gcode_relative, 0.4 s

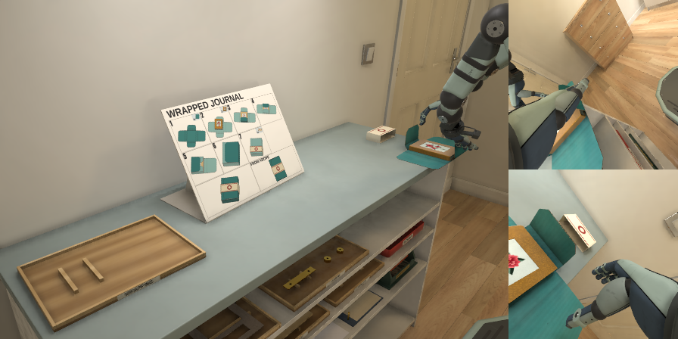R 593 -142 924, 0 0 -100, 99 11 0, 78, tips 12 -6 104, 18 85 105, 4 84 105, -11 85 102. L 404 74 896, -3 0 -100, -5 100 0, 25, tips 47 -87 62, 23 -120 81, 3 -128 86, -14 -122 81. Base. Camera -64 1372 1397, 68 -61 -40, -67 -75 0

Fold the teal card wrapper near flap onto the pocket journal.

T1 G91 G1 X1.1 Y24.7 Z-1.9 A0.2 B0.2 C-3.0 S78.2
T2 G91 G1 X15.0 Y1.4 Z-4.3 A-0.3 B4.2 C0.0 S25.2
T2 M100 (ring) -0.7 0.9 0.7
